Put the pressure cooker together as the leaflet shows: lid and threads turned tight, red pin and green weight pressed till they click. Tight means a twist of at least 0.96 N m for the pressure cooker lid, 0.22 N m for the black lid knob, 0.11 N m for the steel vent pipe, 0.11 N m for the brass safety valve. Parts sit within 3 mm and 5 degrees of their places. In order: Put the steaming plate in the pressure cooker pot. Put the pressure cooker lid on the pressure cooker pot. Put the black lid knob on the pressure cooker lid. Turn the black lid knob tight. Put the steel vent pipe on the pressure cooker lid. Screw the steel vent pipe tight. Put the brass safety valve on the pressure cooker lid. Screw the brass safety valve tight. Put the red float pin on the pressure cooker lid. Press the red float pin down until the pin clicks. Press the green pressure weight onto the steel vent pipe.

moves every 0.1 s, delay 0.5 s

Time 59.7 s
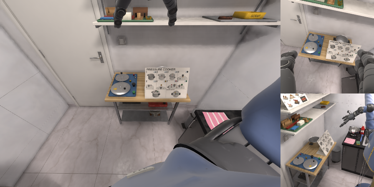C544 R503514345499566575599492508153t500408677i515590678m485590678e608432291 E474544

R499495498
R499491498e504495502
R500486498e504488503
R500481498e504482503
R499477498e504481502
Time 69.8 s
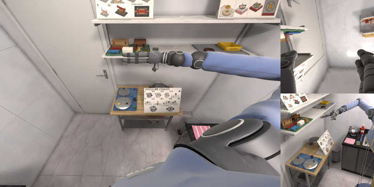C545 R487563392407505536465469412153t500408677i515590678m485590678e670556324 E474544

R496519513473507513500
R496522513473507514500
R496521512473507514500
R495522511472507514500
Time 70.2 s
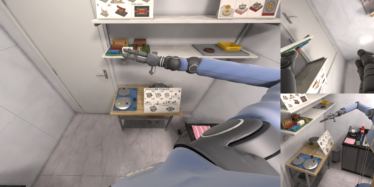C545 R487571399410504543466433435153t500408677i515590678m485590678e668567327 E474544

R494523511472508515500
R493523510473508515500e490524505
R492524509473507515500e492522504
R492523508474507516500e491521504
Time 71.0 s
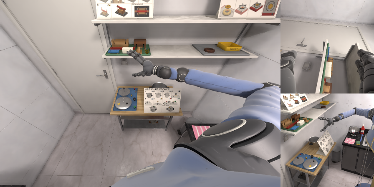C545 R483590411418508556498401512153t500408677i515590678m485590678e660590333 E474544

R490522502477507514500e489518503
R490521502478507513500e488518503
R489522501479507513500e489519502
R490520500481507513500e490517501
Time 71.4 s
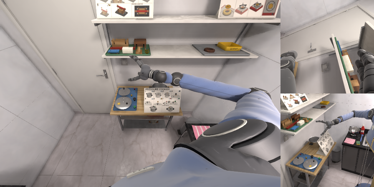C545 R480601414422512561523414546153t500408677i515590678m485590678e654601335 E474544

R490519498481507513500e490517501
R490518498482506512500e490516501
R490516498484506511500e490514501
R491515498485506510500e491513500
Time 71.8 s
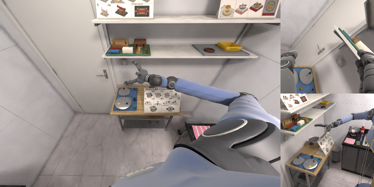C545 R476611416425517564544440567153t500408677i515590678m485590678e648611336 E474544

R491514497486505509500e492512500
R491513497487505508500e493512500
R492512496489505508500e493509500
R493510497490504507500
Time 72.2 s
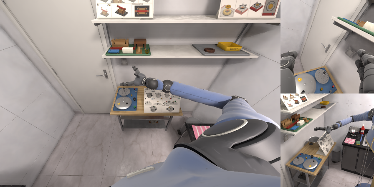C545 R472619416428521566559469574153t500408677i515590678m485590678e643619337 E474544

R493508496491503506500
R494506497493503505500
R495506497494503504500
R496504497495502503500
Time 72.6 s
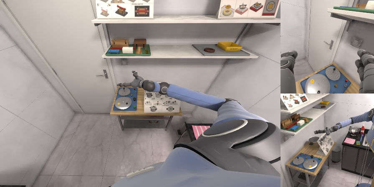C545 R469626415430524567567491573153t500408677i515590678m485590678e639624337 E474544

R497502497497502502500e501498501
hold
R499499498499500500500
hold
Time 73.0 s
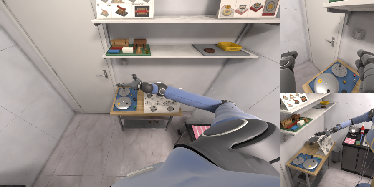C545 R467630415431527567571505570153t500408677i515590678m485590678e636628337 E474544

R499499499500500500500
hold
Rt500502500i500498500m500498500
R497506505500502499500t500511500i500489500m500489500
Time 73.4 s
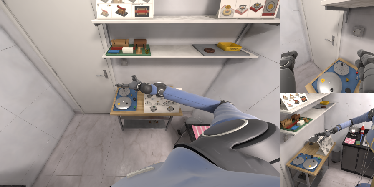C545 R466631414432527568572509569153t500408677i515590678m485590678e635628338 E474544

R494515515500504497500t500512500i500488500m500488500
R491524525500505495500t500511499i500489499m500489499
R488529530500507494500t500508499i500490499m500490499
R487532533499508494500t500506500i500489500m500489500
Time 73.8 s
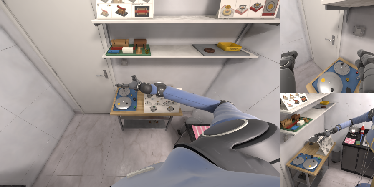C545 R466631414432528568572509569153t500409677i515590678m485590678e635628338 E474544

R487533534498509493500t500506500i500488500m500488500e466521510
R488532534497509493500t500506500i500487500m500487500e466516512
R488532535496509494500t500507500i500488500m500488500e464515512
R488533534494509494500t500508500i500488500m500488500e462515512
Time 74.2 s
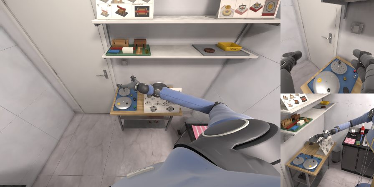C545 R463640424438532572577505564130t500423676i515575678m485575678e626636340 E474544

R488532534492509494500t500508500i500488500m500488500e458514513
R487532535490509494500t500509500i500488500m500488500e454514512
R487532536488509494500t500509500i500488500m500488500e448515511
R487531535486509494500t500510500i500488500m500488500e441516510
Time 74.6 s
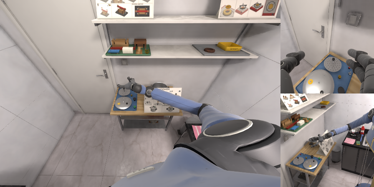C545 R458655439450540577584500554108t500430677i515560678m485560678e612644344 E474544

R488530534485508494500t500510500i500488500m500488500e435516509
R488528534484507494500t500510500i500495500m500495500e430513509
R489528532483507494500t500512500i500495500m500495500e426507510
R490525530483507494500t500512500e425500511
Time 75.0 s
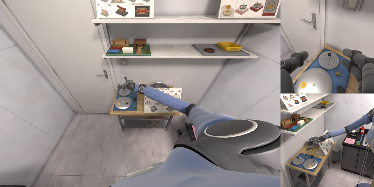C545 R454670455464554576590499544084t500440677i515546678m485546678e593650349 E474544

R490524530483506494500t500512500e421497509
R490523528483505494500t500505499i500494499m500494499e422492508
R490522525484505494500t500502500i500499500m500499500e428483511
R491518522486504495500t500506499i500496499m500496499e442475514
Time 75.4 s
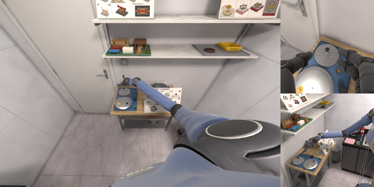C545 R449684469476572565594501534062t500453677i515537678m485537678e566655352 E474544

R493514518489504496500t500502500i500502500m500502500e458470518
R497507510494503497500
R500500503
hold
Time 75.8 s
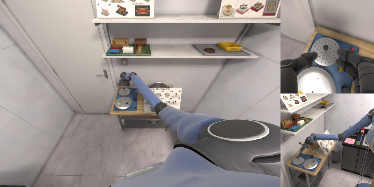C545 R446696481486588546596501527047t500463676i515532678m485532678e535652355 E474544

hold
hold
hold
hold
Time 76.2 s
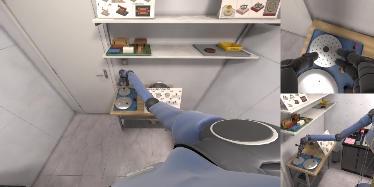C545 R444701486491593536597500524046t500465676i515533678m485533678e524645359 E474544

R501498500
R501497499
hold
hold
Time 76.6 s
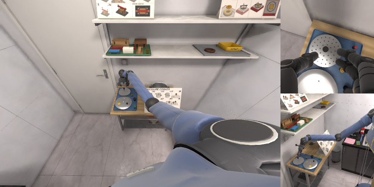C545 R444701486491593537597500524047t500465676i515534678m485534678e524645360 E474544

hold
R496511502
R492525505499499500500
R491533507
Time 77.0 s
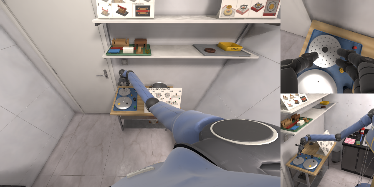C545 R445701486491593537597500524047t500465676i515534678m485534678e524645359 E474544

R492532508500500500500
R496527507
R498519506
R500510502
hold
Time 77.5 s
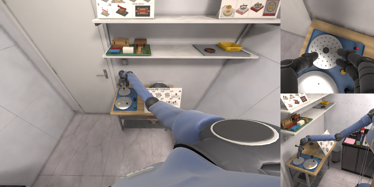C545 R442708488491593536597500525047t500465676i515534678m485534678e522642362 E474544

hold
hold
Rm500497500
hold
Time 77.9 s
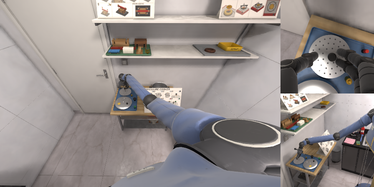C545 R441719491491593535597500524047t500465676i515534678m485535678e519639363 E474544

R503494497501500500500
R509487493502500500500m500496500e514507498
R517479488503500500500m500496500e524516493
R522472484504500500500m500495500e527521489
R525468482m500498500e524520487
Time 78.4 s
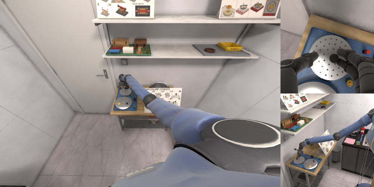C545 R441719491491593536597500524048t500465676i515534678m485536678e519639363 E474544

R524467482m500501500
R514472487499500500500
R497481494497500500500
R483490499496500499500
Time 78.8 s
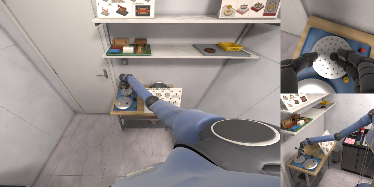C545 R446713488491592539597499524047t500465676i515534678m485534678e529647359 E474544

R478497502496500499500
R484500502
R493499500499500500500
hold
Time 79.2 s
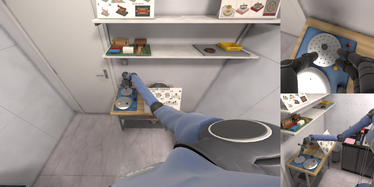C545 R453701483490591540597499525047t500465676i515534678m485533678e531652355 E474544

hold
hold
hold
hold
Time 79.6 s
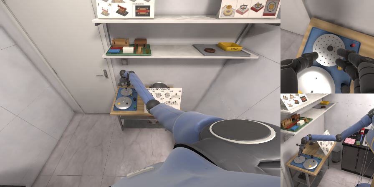C545 R447701484491593536597500525047t500465676i515534678m485534678e525648357 E474544

R498499498
hold
hold
hold
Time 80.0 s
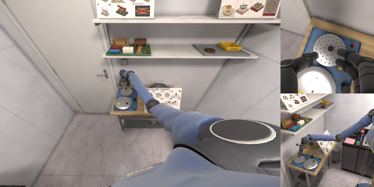C545 R447701484491593536597500525047t500465676i515534678m485534678e525648358 E474544

R503511504
R506524510
R507531513e504486513
R504531512e501484513
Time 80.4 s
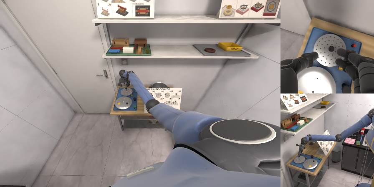C545 R446701484491593536597500525047t500465676i515534678m485534678e525648357 E474544

R502526510
R500520507
R499510503
hold
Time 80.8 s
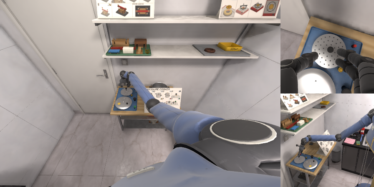C545 R448708487491593536597500524047t500465676i515534678m485534678e526645360 E474544

hold
hold
Rt500503501i500497501m500495500
Rt500511501i500489501m500488500
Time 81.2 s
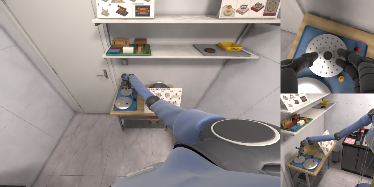C545 R449719491491593535597500525047t500465676i515534678m485534678e525642362 E474544

Rt500512500i500489500m500488500
Rt500513500i500487500m500487500
R500498498t500509500i500491500m500493500
Rt500505499i500496499m500496499
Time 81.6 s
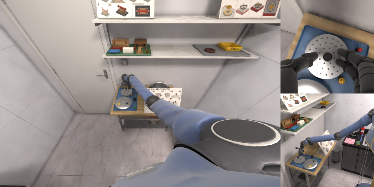C545 R448719492491593536597500525047t500465676i515534678m485534678e525642363 E474544

Rt500509496i500494497m500494497
Rt500513494i500491496m500490496
Rt500511496i500493498m500491497
Rt500511496m500490497
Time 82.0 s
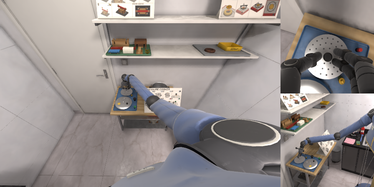C545 R448719492491593536597500525021t500478677i515522678m485520678e525642362 E474544

hold
Rt500512496i500494498
Ri500493498m500490497
hold
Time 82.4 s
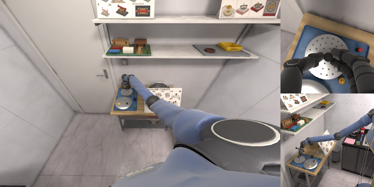C545 R449719492491593536597500525014t500481676i515516677m485518678e525642362 E474544

Rt500512495m500489496
Rt500513495i500493497
R500497498
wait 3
R500488498
R500478498
R501466498
R504460497
R517459496e507499503
R532466495
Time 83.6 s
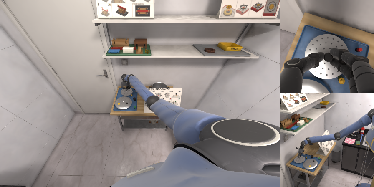C545 R449718491491593536597500525013t500482676i515516677m485518678e526642362 E474544

R545473495
R548480494
R550483493
R550483493e515508494
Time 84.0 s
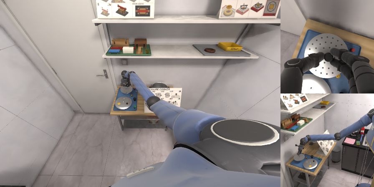C545 R452703491491593537597500525013t500482676i515517677m485518678e528644361 E474544

R550483493e513506496
R552483494e510505496
R551484494e506504497
R551484494
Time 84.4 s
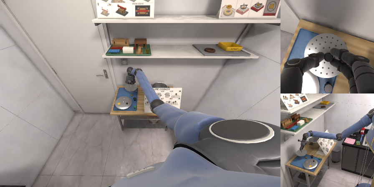C545 R471694489490593537597500525013t500482676i515517677m485518678e535651357 E474544

R550486494
R550487495
R551489495i500491497
R552490496
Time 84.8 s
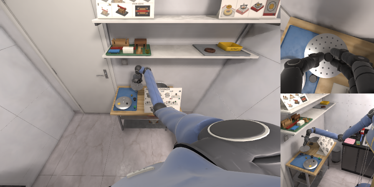C545 R493688488490592537597500525013t500482676i515517677m485518678e538655353 E474544

R553493497
R550495497
R547496497
R540496498
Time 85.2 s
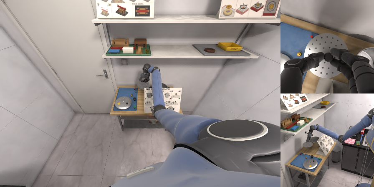C545 R515684486490593537597500525013t500482676i515517677m485518678e537658350 E474544

R533497498
R526497498
R514497498
hold
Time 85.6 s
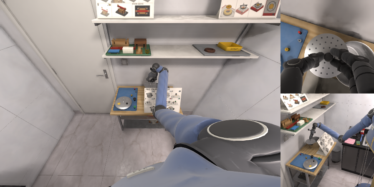C545 R536683485490593536597500525013t500482676i515516677m485518678e538658351 E474544

hold
hold
hold
R514496499499500499500
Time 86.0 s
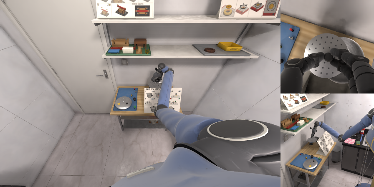C545 R548683486491593536597500525013t500482676i515516677m485518678e541657351 E474544

R528497500498500498500
R536500501497501497500
R534506501497500497500
R523518500
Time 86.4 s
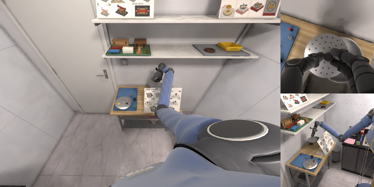C545 R548683486491593536597500524013t500482676i515516677m485518678e541657351 E474544

R510530499500500499500
R502538498
R500538498e544507487
R499538497501500500500
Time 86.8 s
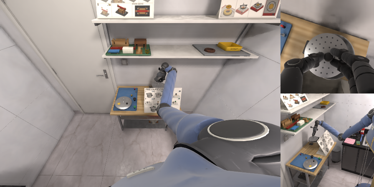C545 R561684487494594532597497524013t500482676i515516677m485518678e548655354 E474544

R499535497
R499529498
R500521498
R499510498
